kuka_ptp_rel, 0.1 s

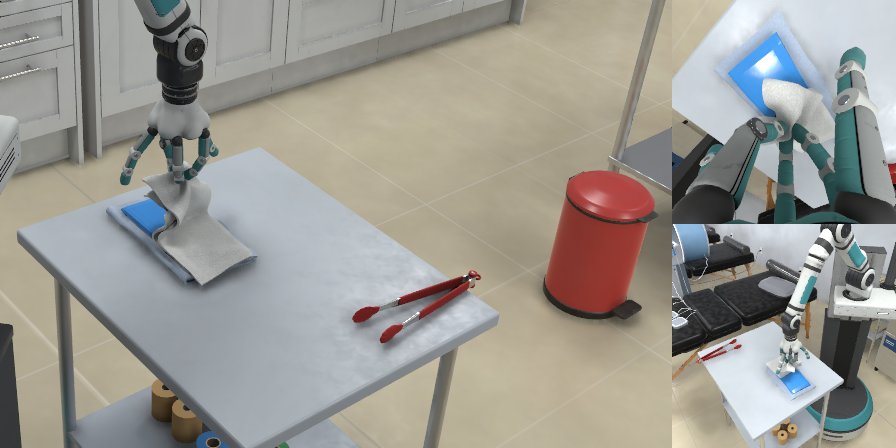R joints 42 34 117 -1 28 96, 398 -308 134, -1 0 -100, -74 -68 1, 5, tips 0 -7 145, 95 -31 143, 13 7 146, -4 11 147, -89 -29 145. Torso joints 788. Camera -1278 -594 1179, 83 0 -55, 6 -99 9

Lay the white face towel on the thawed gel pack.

PTP_REL {A1 -1.68, A2 2.30, A3 -0.97, A4 -0.02, A5 -1.32, A6 1.71}
GRIP(15.6)
